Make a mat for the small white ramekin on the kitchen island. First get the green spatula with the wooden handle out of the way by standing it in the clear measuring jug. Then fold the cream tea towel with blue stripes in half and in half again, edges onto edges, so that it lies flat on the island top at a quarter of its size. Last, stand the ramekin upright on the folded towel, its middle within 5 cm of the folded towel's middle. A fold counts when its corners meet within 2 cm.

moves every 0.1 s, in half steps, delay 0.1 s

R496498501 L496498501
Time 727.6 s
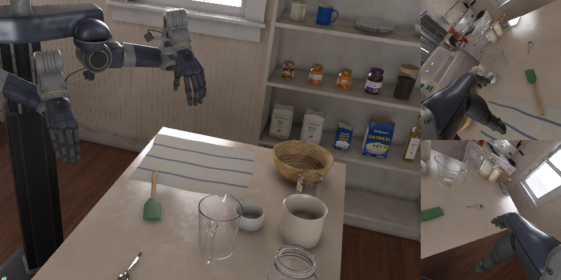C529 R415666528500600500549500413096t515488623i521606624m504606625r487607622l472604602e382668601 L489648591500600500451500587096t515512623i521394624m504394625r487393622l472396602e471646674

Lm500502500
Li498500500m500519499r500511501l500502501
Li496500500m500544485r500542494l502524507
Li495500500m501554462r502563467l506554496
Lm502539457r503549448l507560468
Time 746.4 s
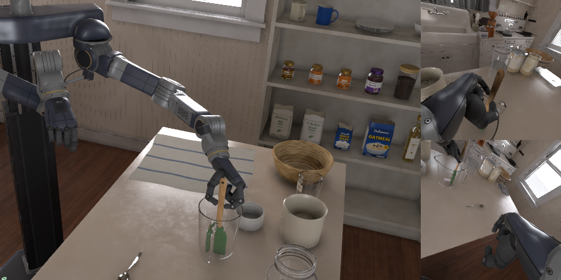C529 R414666528500600500549500413021t516522606i517572608m506544575r490540566l478539560e382668601 L519683491471572437409500542009t518470606i518437607m506455562r490457556l478458551e475654605

Lm500501508r500501504l500501503
Lt499504499i499495500m500501509r500502507l500502505
Lm500500506l500501503
Lt499500500m500500504r500499503
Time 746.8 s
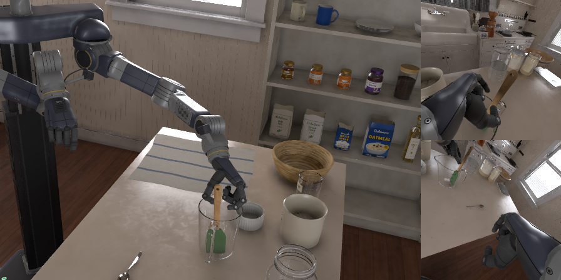C529 R414666528500600500549500413021t516522606i517572608m506544575r490540566l478539560e382668601 L519683491471572437409500542021t517478606i517429607m506457571r490459562l478460555e475654605

Li500499500r500500502l501500502
Lr500500502
Lm500500501
Lr500500501l500500502
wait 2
L496496501
Le492514490
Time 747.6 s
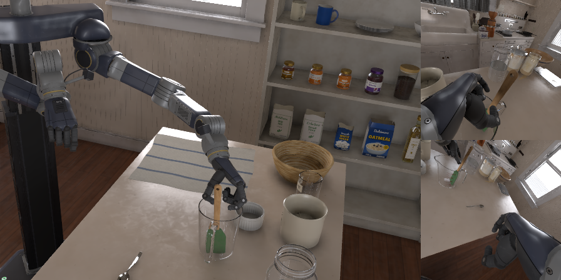C529 R414666528500600500549500413021t516522606i517572608m506544575r490540566l478539560e382668601 L519683491471572437409500542021t516478606i517428607m506457574r490459566l478461559e475654605

Le485528486
Le482528485
Le481526483
Le481524481
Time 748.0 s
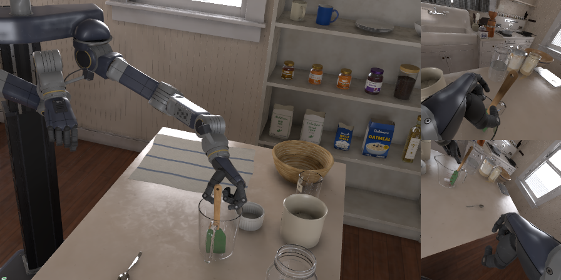C529 R414666527500600500549500413021t516522606i517572608m506544575r490540566l478539560e382668601 L519682491471572437409500542021t516478606i517428607m506457574r490459566l478460559e473659603

Le480522479
Le478520478
Le478518478
Le480514477
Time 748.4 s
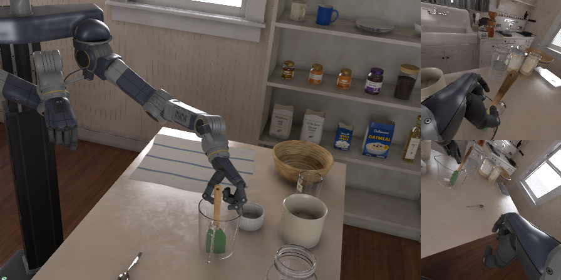C529 R414666528500600500549500413021t516522606i517572608m506544575r490540566l478539560e382668601 L519682491471572437409500542021t516478606i517428607m506457574r490459566l478460559e469664600

R500504506500498500500 L499490509
R505510515500494500500 L504480518
R515522531497488499500 L510464537
R526534546497482499500 L513446555502500499500
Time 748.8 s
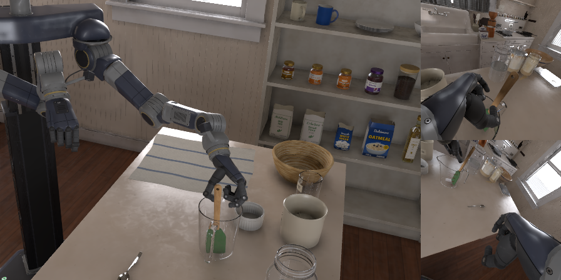C529 R415667529500600500551500414021t516522606i517572608m506544575r490540566l478539560e381669602 L520681493471572437409500542021t516478606i517428607m506457574r490459566l478460559e467667598

R527536548497482499500 L505456576506500498500
R522528539498484501500 L486480589509498495500
R517522530500486500500 L471504595511496494500
R513520525499490498500 L464516593513498495500
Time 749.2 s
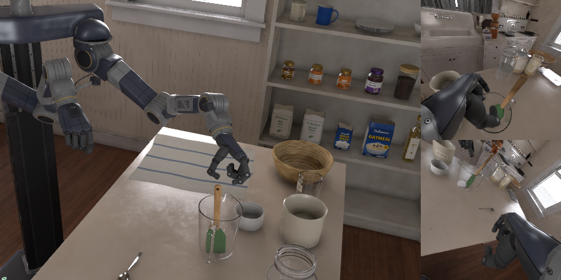C529 R421675538500600498561499421021t516522606i517572608m506544575r490540566l478539560e375676607 L521673509473575439409500541021t516478606i517428607m506457574r490459566l478460559e470671608

R513520525499490498500 L462522591515498495500
R513520525498490501500 L462522593515498495500
R514520527498488501500e486510513 L460522594515498495500
R514520527499488498500 L460522594515498495500
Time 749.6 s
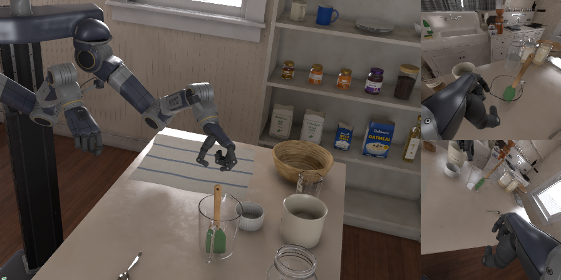C529 R425679544500600497568498426021t516522606i517572608m506544575r490540566l478539560e371679609 L514677530478581446408500538021t516478606i517428607m506457574r490459566l478460559e466682621

R514520527499490498500 L462522593515498495500
R513520525498490501500 L462522591515498495500e471534550
R513520525498490501500 L460522592515498495500e466532550
R514520527500490500500 L462522593515498495500e461532545
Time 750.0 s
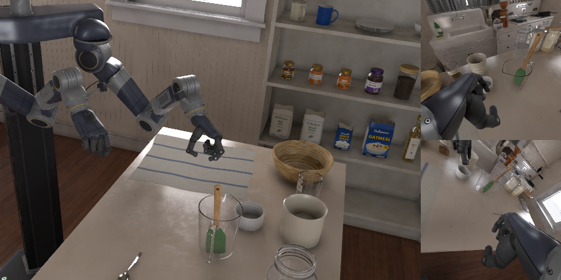C529 R429684550500600496574497433021t516522606i517572608m506544575r490540566l478539560e368682612 L506683551483588455407500535021t516478606i517428607m506457574r490459566l478460559e459691633

R514520527499488498500 L462522593515498495500e455532541
R513520525499488498500 L462522593515498495500e452530538
R512520523498490501500 L462522593515498495500e446530533
R513518525498490501500 L462522591515498495500e440530527
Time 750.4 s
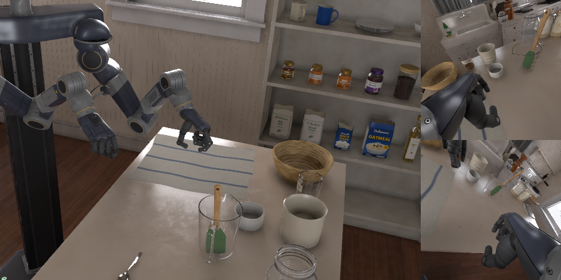C529 R432689555501600496579497439021t516522606i517572608m506544575r490540566l478539560e364685613 L498688572488593464406501533021t516478606i517428607m506457574r490459566l478460559e448699642

R515518526499490498500 L462522593515498495500e434528523
R514520527499490498500 L464524593513498495500
R514522529500488500500 L466524592513498495500
R517524532498486501500 L467526594515498495500
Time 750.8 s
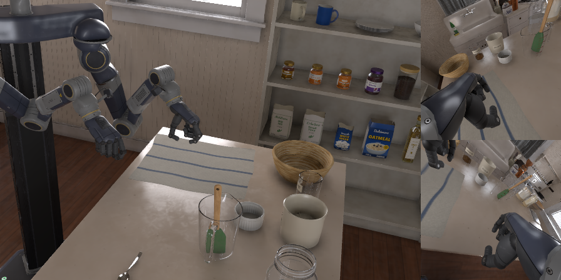C529 R436694561501600495584496446021t516522606i517572608m506544575r490540566l478539560e361687614 L490693593493596473405502531021t516478606i517428607m506457574r490459566l478460559e433705646

R520526533497486499500 L469526593515496495500e422522470
R519526531499486498500 L471524593513496495500e426516456
R517524532499486498500 L471526595513498495500e434508455
R517524532498486501500e487516487 L471526595513498495500e441504459
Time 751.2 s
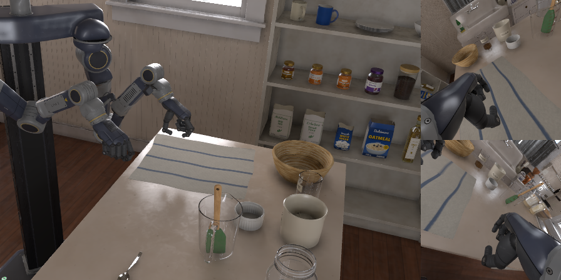C529 R440699568502600494589496455021t516522606i517572608m506544575r490540566l478539560e358690614 L483699614498598483404503528021t516478606i517428607m506457574r490459566l478460559e415710640

R518524534498486501500e490518482 L471526595513498495500
R517526532499488498500 L471526595515498495500
R517524532499488498500 L471528595515496495500
R517524532498486501500 L471526595513496495500
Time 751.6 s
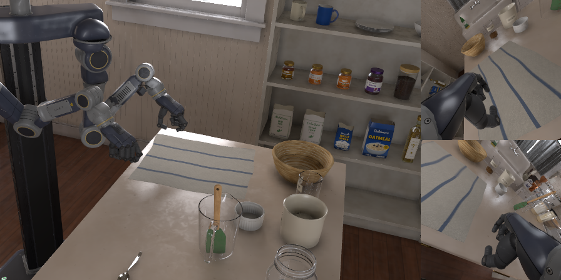C529 R445705576502600493593495465021t516522606i517572608m506544575r490540566l478539560e356693612 L477705636502600493404504526021t516478606i517428607m506457574r490459566l478460559e403710631

R517524530498486501500 L472524592513498495500e485496486
R517522530499488498500 L473524588513498494500e489498493
R512516523499492498500 L476520572511498496500e494500496
R507510514500494500500 L483512548
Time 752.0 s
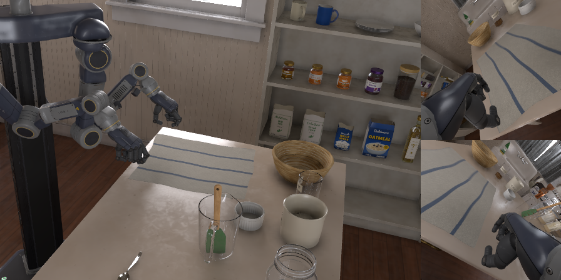C529 R449711582503600492596495474021t516522606i517572608m506544575r490540566l478539560e355693611 L472711656506600502403505525021t516478606i517428607m506457574r490459566l478460559e399710627

R503504508 L491504524504498499500
R499502503
R498500501499500498500
hold
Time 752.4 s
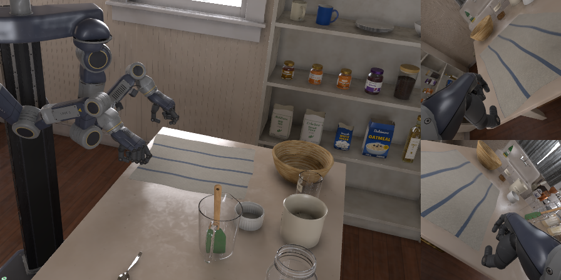C529 R451713585503600492597495477021t516522606i517572608m506544575r490540566l478539560e355693611 L469712662507600505403505524021t516478606i517428607m506457574r490459566l478460559e400710627

L498500501
hold
R496500501 L496502501
R497508503500498500500 L492506501500498500500
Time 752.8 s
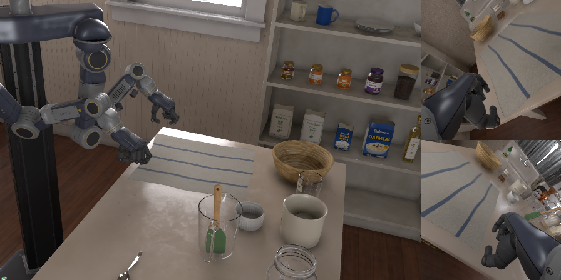C529 R451713585504600492597495477021t516522606i517572608m506544575r490540566l478539560e354694611 L470713662507600506403505524021t516478606i517428607m506457574r490459566l478460559e400710627

R498518505500496500500e494512487 L487516498500496500500
R497532510500494500500e487518479 L478532497500494500500
R496542512500494500500e481518483 L476542498500494500500
R496546508 L483546500
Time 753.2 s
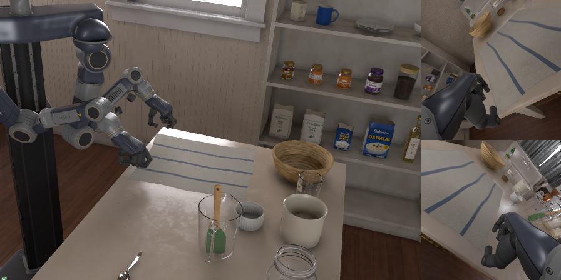C529 R451718586504600492598495480021t516522606i517572608m506544575r490540566l478539560e353696609 L466718662506600506402505520021t516478606i517428607m506457574r490459566l478460559e393708624

R498542505 L492542501
R499532503 L498532501
R499520503 L498522501
R498514501 L497512499
